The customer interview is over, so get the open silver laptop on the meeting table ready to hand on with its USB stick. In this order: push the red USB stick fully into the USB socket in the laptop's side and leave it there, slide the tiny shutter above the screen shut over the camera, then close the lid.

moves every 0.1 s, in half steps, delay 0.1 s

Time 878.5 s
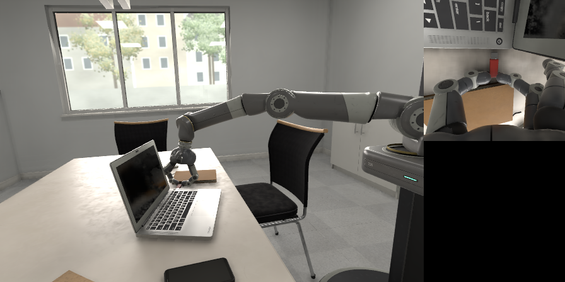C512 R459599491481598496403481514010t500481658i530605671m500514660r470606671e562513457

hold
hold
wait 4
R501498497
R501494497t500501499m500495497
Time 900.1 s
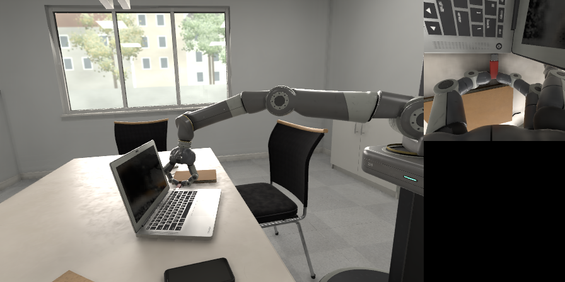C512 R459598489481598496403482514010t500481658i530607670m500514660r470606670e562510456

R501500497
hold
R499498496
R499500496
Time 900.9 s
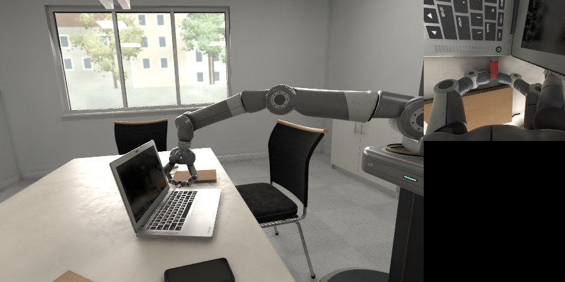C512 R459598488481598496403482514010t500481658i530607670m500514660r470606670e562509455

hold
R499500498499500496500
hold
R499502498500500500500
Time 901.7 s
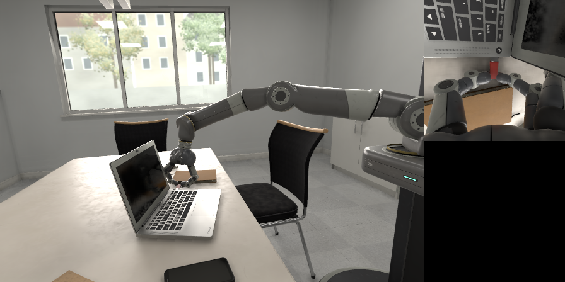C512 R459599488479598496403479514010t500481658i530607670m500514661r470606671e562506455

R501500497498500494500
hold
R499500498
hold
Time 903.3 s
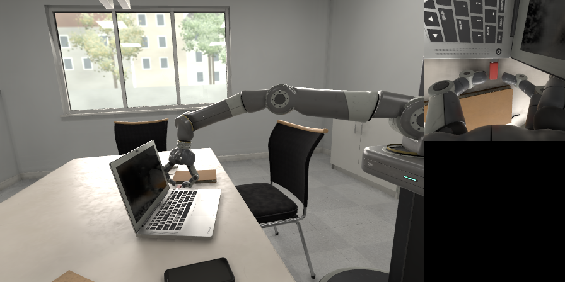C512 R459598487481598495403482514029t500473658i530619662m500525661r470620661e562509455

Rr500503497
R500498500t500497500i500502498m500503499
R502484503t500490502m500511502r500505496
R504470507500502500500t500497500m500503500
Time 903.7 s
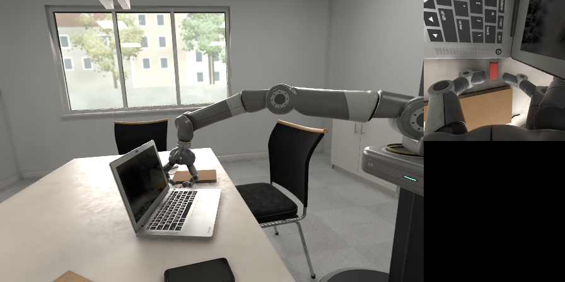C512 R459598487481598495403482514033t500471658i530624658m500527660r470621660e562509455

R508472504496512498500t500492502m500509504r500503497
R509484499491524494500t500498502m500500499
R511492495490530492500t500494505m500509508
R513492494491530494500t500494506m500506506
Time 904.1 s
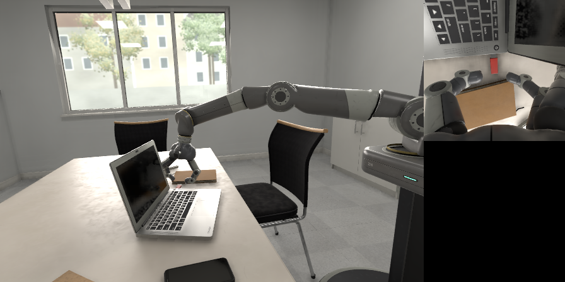C512 R461593488483598494405485527046t500464660i530624657m500534662r470625657e562507455

R513492494489530495500t500489513m500510512
R513494494488532493500t500496506m500502502
R516496494490532492500t500492509m500506508
R514494493490530492500t500498501m500500501
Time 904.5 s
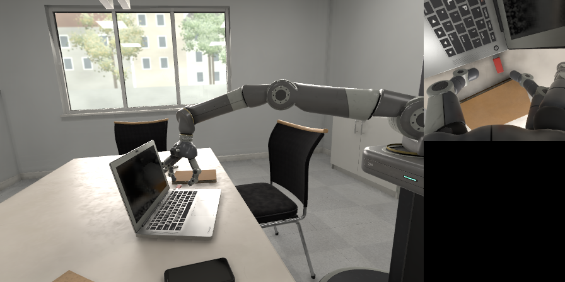C512 R463592486485598490414492550064t500455671i530624657m500543672r470625657e563505455

R514492493488530493500t500493504m500507505
R514494496489530495500t500501500m500500502
R514494496489530495500t500495502m500507503
R513496494490530492500t500495501m500506501
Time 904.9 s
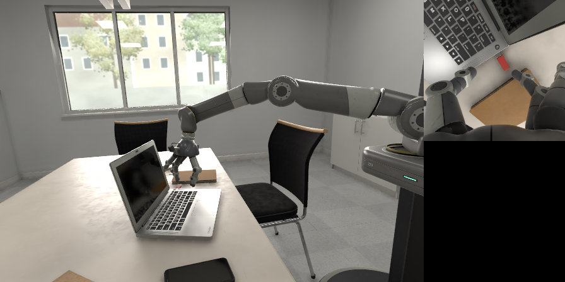C512 R467590485487598485428501569075t500450675i530624657m500548677r470625657e564502456

R511502495491526494500t500494501
R509508496493518497500
R506512498496510498500
R502516499
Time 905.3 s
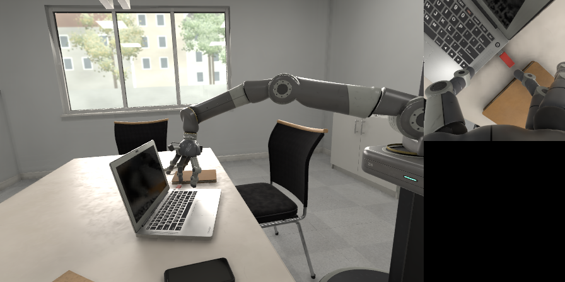C512 R469591484487597482441508581086t500445676i530624657m500554678r470625657e564500456

R499516498
R500514500502500503500
R500516500
R502522499504500502500
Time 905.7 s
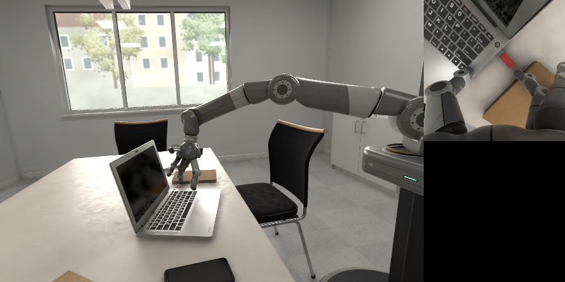C512 R469593484486597482442507581086t500444676i530624657m500554678r470625657e564500456

R502528499
R502534499506498501500
hold
Rt500500501
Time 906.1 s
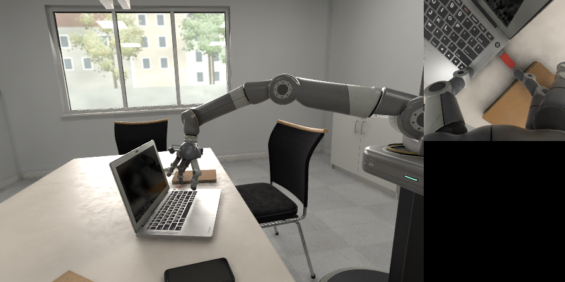C512 R469594484487597482442507581086t500444675i530624657m500554678r470625657e564500456

R501534502507500503500t500499502
hold
Rr500499501
R500534500t500500502m500499500
R500536500507498503500
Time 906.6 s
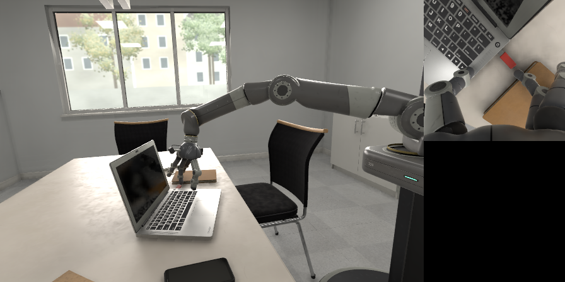C512 R469594484487597481442508581086t500445675i530624657m500554678r470625656e564501456

R499536498506496501500t500501501
R501536497507494503500t500504500i500498502m500494500r500497503
R501536497507494503500t500507500i500493506m500489500r500493506
R499536498507494503500t500511500i500493506m500485499
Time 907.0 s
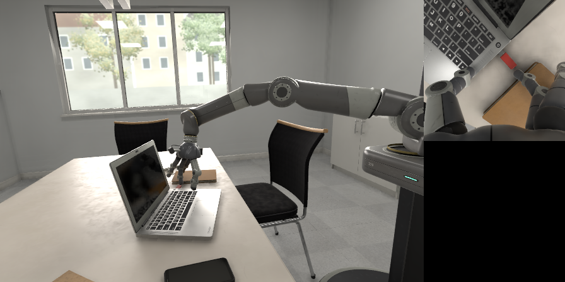C512 R469594483488597481441509581085t500445676i530624657m500553678r470626655e564502456

R499536498507492503500t500501501i500502498m500502500r500499500
R499536498507492503500r500499501
R499536498505492504500t500502501m500505500r500499501
R499536498505492504500r500498502
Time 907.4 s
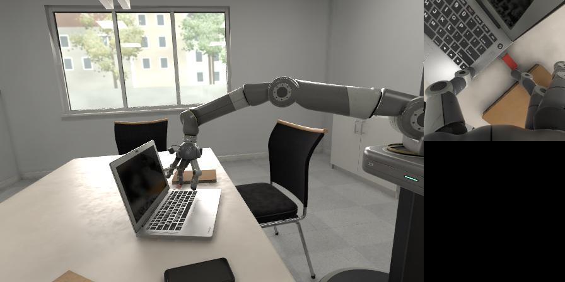C512 R469594483488597481439508579076t500447675i530621660m500547678r470625656e564503456

R501536497507492503500m500500501r500498502
R501536497507490503500t500504501i500498502m500494500r500496504
R501536497t500502501i500501500m500498500r500498502
Rm500496500
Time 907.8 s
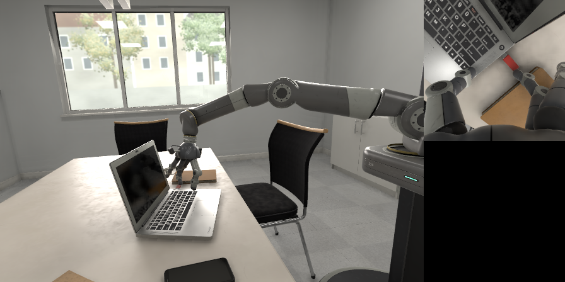C512 R469594482489597480436508576080t500448675i530624657m500552678r470626656e563503456

R500536500506494501500r500501499
Rm500495499r500500499
hold
Rt500503502m500494500
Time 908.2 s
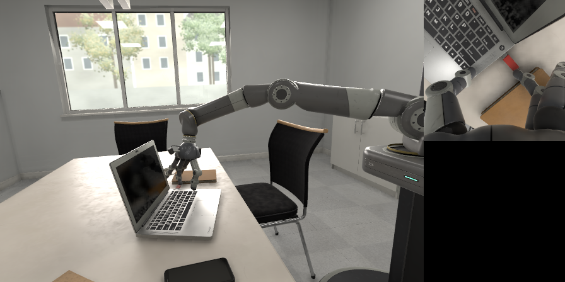C512 R469594482489597480435508576080t500448675i530623658m500551678r470625656e563504456

Rm500494500
R502536499t500506500m500496500r500499500
R502536496t500508499i500500499m500493499r500499501
R502536496504492502500t500512499i500496503m500488499r500495504
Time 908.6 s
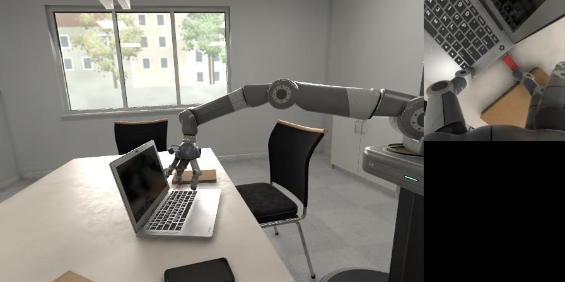C512 R469593482489597480435508576079t500448676i530623658m500550678r470624657e563504456

R502536496502490503500t500515499i500493506m500482498r500491508
R501536494502490503500t500515499i500493506m500480498r500488510
Rt500515498i500494504m500480497r500488510
Ri500495504
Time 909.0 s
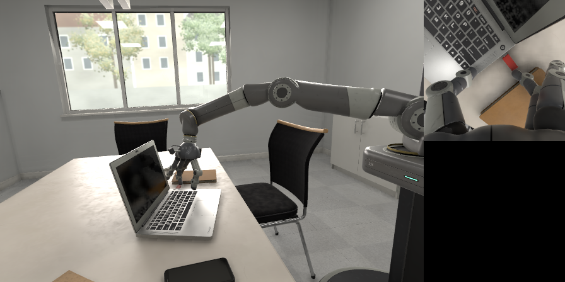C512 R469593482489597481434507575074t500450675i530615666m500548678r470622659e564503456

R500538493501492502500t500513498i500495503m500485498
Rt500502500i500511492m500498499r500504497
Rr500504496
Ri500510492m500499499r500504496
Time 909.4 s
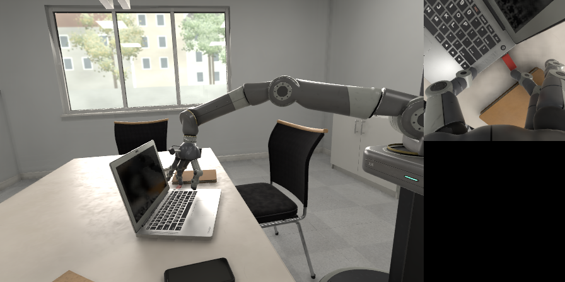C512 R469593482489598481433506574072t500451674i530611668m500546678r470621660e564502456

Ri500505496m500497498r500504496
Ri500505496
Rt500502501m500495498
R498536497501494502500i500505496m500494498r500500499
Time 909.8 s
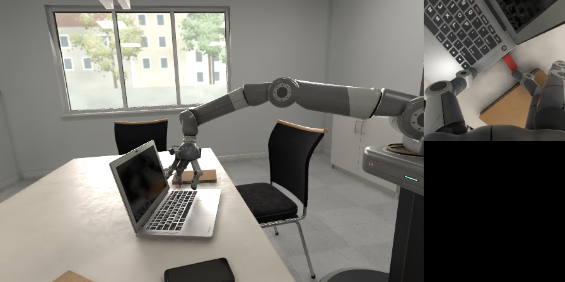C512 R469594481489597481433507574074t500452673i530620661m500549676r470624657e563503456

R498536494500490500500t500503499m500492497
Rt500504499m500491497
R500536493501490502500m500490498r500499500
R500534493500488500500i500502498m500489498r500499500
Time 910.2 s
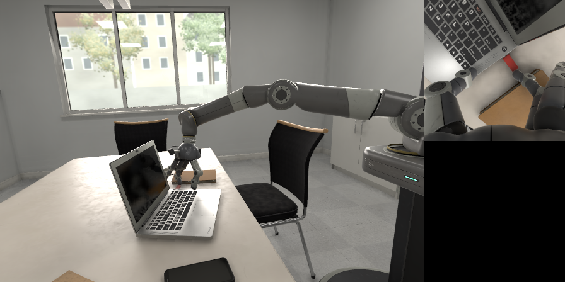C512 R469594481490598480431508572075t500451673i530623658m500549674r470624657e563505456

R500534493t500506499m500487498
Rm500486498r500499499
R502534492498492501500t500508500m500485499r500499499
Rr500499499
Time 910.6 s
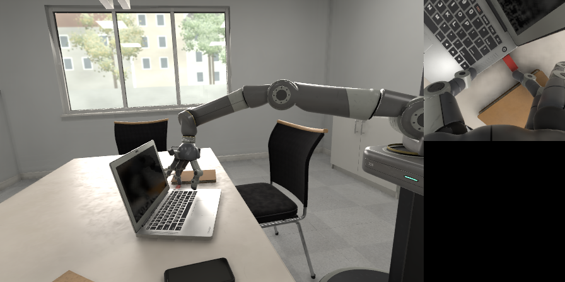C512 R469594481490598481430507572076t500450672i530623659m500549674r470624657e563505455

Rt500509500i500503497m500485498r500500498
Rt500506505m500487503r500501497
R503534493498490501500m500487504r500502496
R506534494498486501500t500506506r500503495
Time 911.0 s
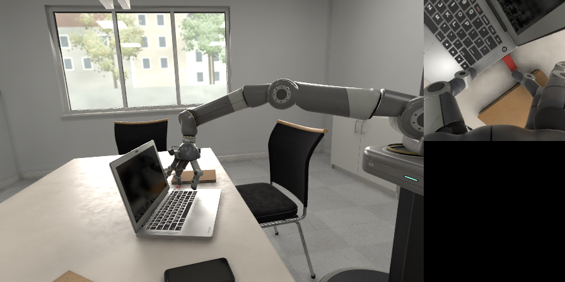C512 R469594481490598481431507572074t500451672i530623659m500548675r470624658e563504455

R507538493500486500500t500505504m500487502r500504494
R504538492501486502500r500505492
R503540493t500502502r500506491
R503540493504488502500t500501502m500485499r500507490
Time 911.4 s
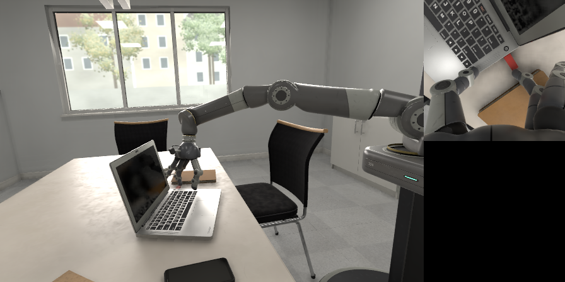C512 R469593481491597479428509569072t500454677i530622659m500549680r470624657e563505456

Rt500500501m500485498r500508489
Rt500499501r500502497
R500542493t500498501m500484497r500498502
Rt500497500
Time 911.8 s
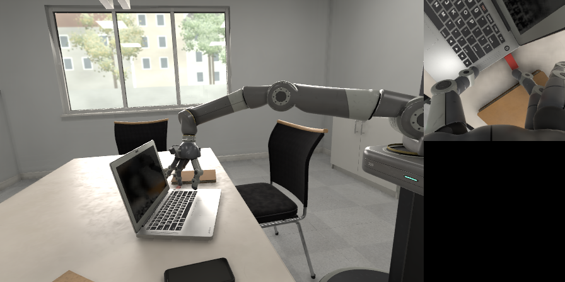C512 R470593481492597479428509568072t500454677i530622659m500550680r470628654e563506456

Rt500496500m500484496r500497503
Rt500496500m500484496
R502538492t500494500m500485497
R503534493502496503500t500494501r500498501
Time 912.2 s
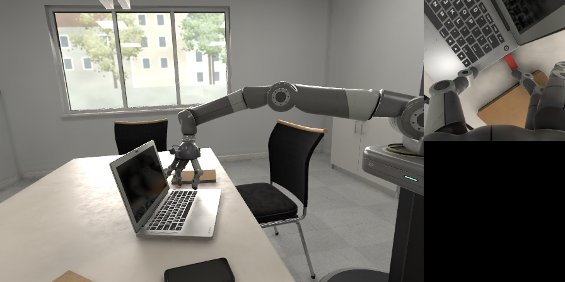C512 R469593481492597479428509568073t500452676i530622659m500548678r470624657e563506456

R504528495501500502500t500493501m500487498
R504516495500500500500t500493501r500497502
R502506496500502500500t500494501m500490499r500496503
R502496496t500495500m500492499
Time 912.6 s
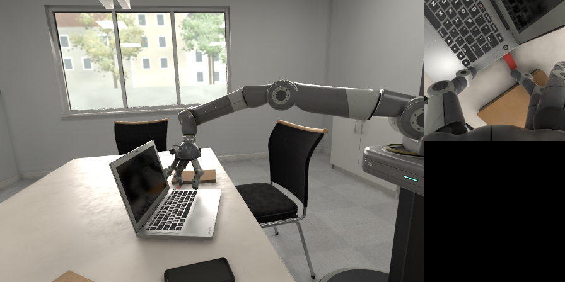C512 R470593482492598480428508569074t500448676i530622659m500545677r470623658e563505456

R505484497498502501500t500499500r500503496
R509462499502504503500t500503500m500495500r500506494
R515438504512508507500t500502499i500502498m500500499
R519416507518510512500t500504499m500506500r500506494
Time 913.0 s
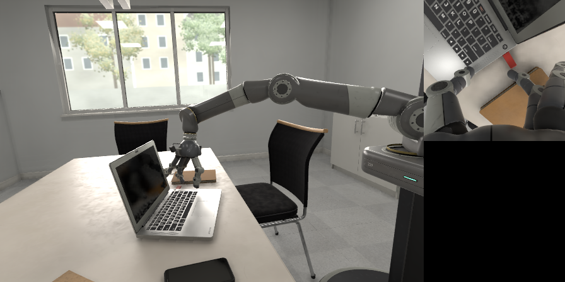C512 R470589482490598481430506571070t500445676i530622659m500538676r470619662e565497455

R516406506522510514500t500504499m500507500
R502398506523502516500t500505499r500505496
R480392506523490516500t500503500m500499500r500504496
R463390506524480515500t500503499m500502500r500505496
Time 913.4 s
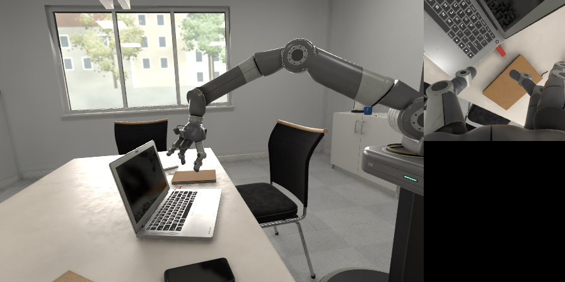C512 R472569484478597497434487574071t500449675i530621660m500544676r470620661e574472448

R451392502526476517500i500504496r500505496
R445400486525474519500
R438412465525468519500r500502498
R432432442522464519500i500505496
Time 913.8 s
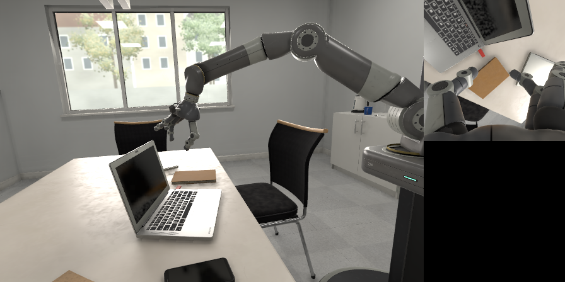C512 R462545484464593510426465558070t500452675i530621660m500545676r470624657e578464442

R429454420519462518500
R433470410518462519500i500503497
R433480403515462519500
R442490409513468516500
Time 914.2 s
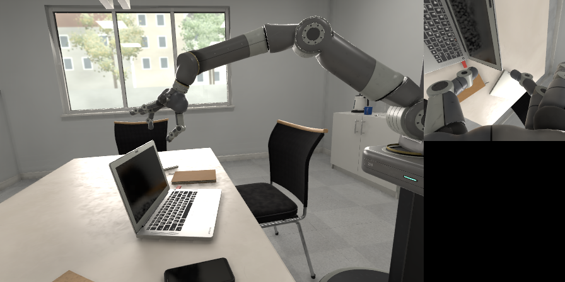C512 R447533467448585512420447528070t500452675i530625657m500546676r470625657e577462436

R456502424508480509500
R469510439503490505500
R478516450
R484518458
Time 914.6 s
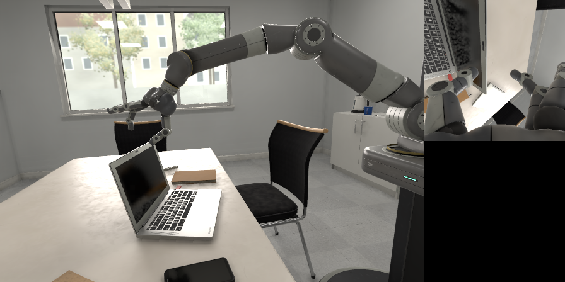C512 R436532450441580508420440510070t500452675i530625657m500546676r470625657e574465431

R487514466
R492510477
hold
hold
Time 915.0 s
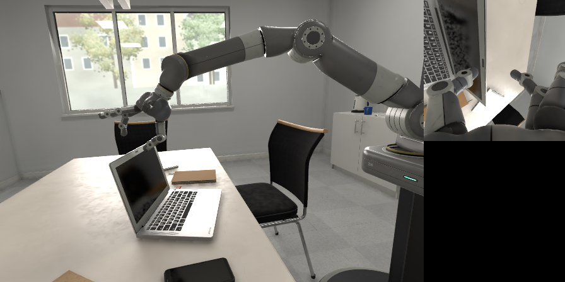C512 R433535442441580508421440510070t500452675i530625657m500546676r470625657e572467427

hold
hold
hold
R486504500500500493500
R473508499498500487500
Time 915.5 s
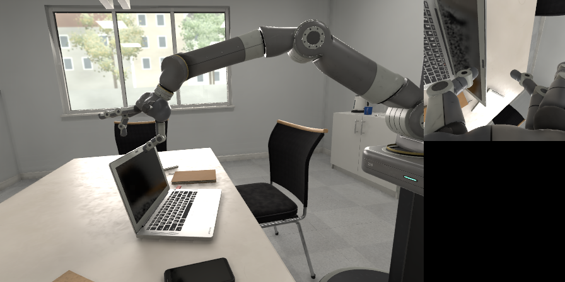C512 R433535442441580508421440510070t500452675i530625657m500546676r470625657e572467427

R473514499498500489500
R481508501
R489500502
R491502501
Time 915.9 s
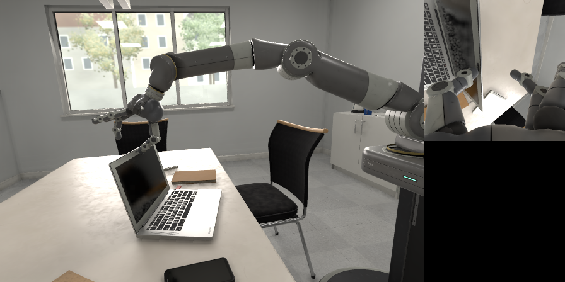C512 R428537442446584507417446511070t500452675i530625657m500546676r470625657e563481427

R493500497
R497500495
R496502493
R496502493
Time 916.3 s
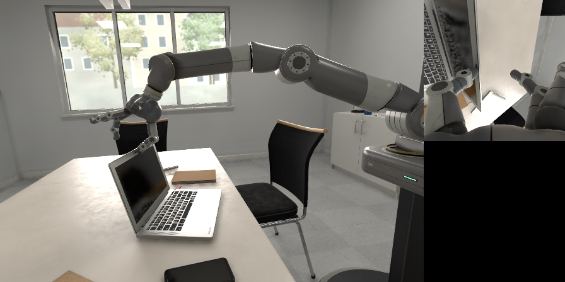C512 R427537442446584507417446511071t500452674i530625656m500546676r470625657e562483427

R496502493
R497500492
R497500492
R496500493
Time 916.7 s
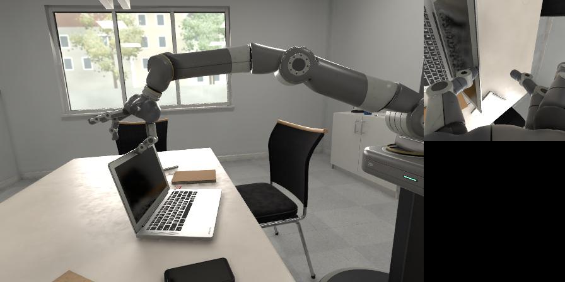C512 R426538440446584507417446511071t500452674i530625656m500546676r470625657e562484426

R496500493t500501500
R496502493
R498502494
hold
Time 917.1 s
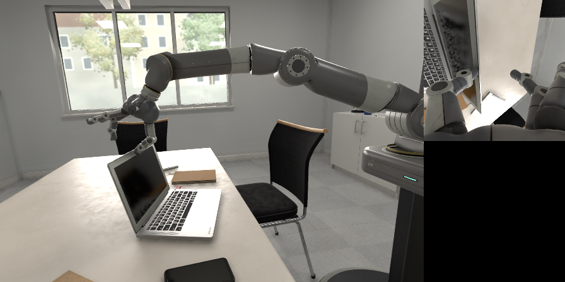C512 R425537439446584507417446511071t500452674i530625656m500546676r470625657e561485425

R506498498
R516496499
R527492501
R534490504
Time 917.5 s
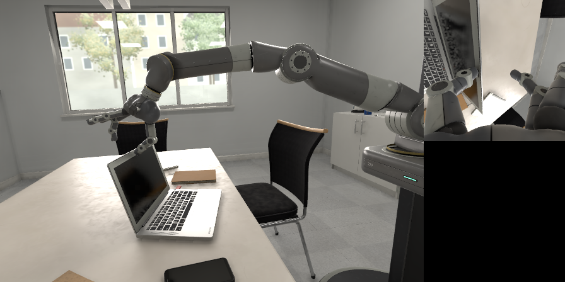C512 R427537438446584507417446511070t500452674i530625656m500546676r470625657e563481425

R525494505
R512498504
R502500503
hold
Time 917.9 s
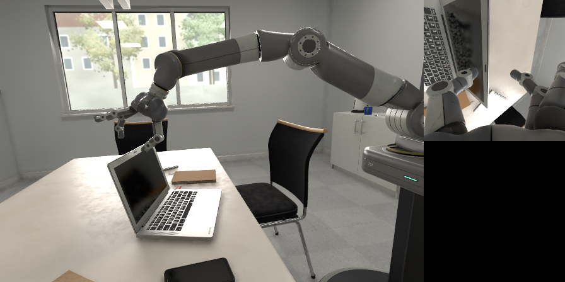C512 R432536439446584507417445511070t500452674i530625656m500546676r470625657e568472425

hold
hold
R504518499499500491500
R512538499499500481500
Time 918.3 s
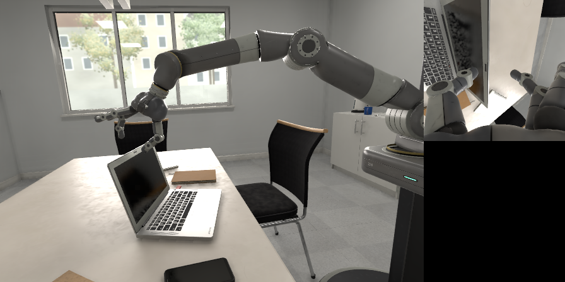C512 R432536439446584507417446511070t500452674i530625656m500546676r470625657e568473426

R516560499498500475500
R525564498496500476500
R539544498499500484500
R552514494500500493500e531442506
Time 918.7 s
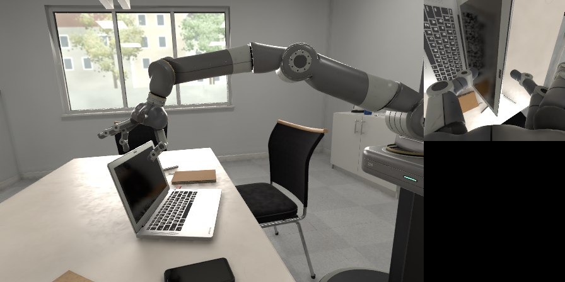C512 R436548439460592505409460512070t500452674i530625656m500546676r470625657e562483426

R558498490
R568496490499500498500m500498500
R583494488499500496500m500496500
R595494487499500496500m500495500
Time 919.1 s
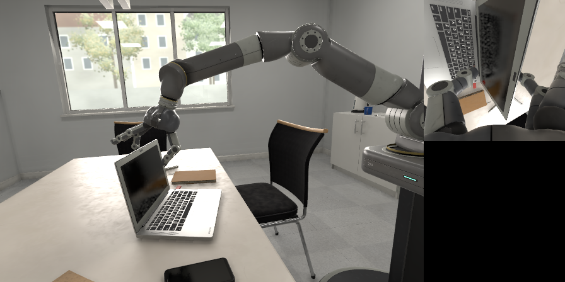C512 R447550438463593505408462512074t500452674i530625656m500549677r470625657e571467426

R599504486499500496500m500494500
R599516486499500496500m500494500
R598526488498500494500m500494499
R593538488m500494499
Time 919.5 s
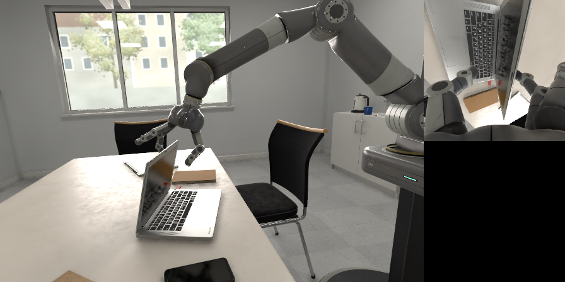C512 R470551435464593505407464512072t500452674i530625656m500547677r470625657e587451425

R589550489499500496500
R584558489499500491500
R577564492499500484500
R563568494498500482500
